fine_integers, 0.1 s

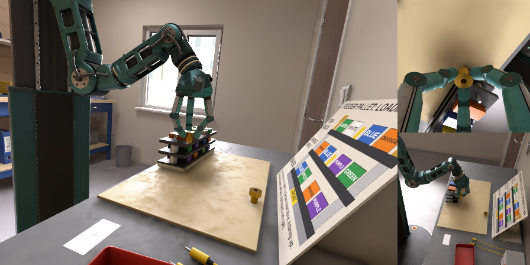R 407 212 139, 1 0 -100, -92 -40 -1, 22, tips 0 -19 152, 17 10 152, -16 9 152. Base. Camera 799 -158 235, -69 71 -17, 70 71 10
40711,21207,13934,-26233,17238,-137,2162,0,-1897,15194,1706,985,15154,-1616,933,15163,0,0,0

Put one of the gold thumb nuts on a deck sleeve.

36107,22239,15027,-26771,16444,52,701,0,-969,14767,444,264,14553,-352,212,14561,-7,-4,-2
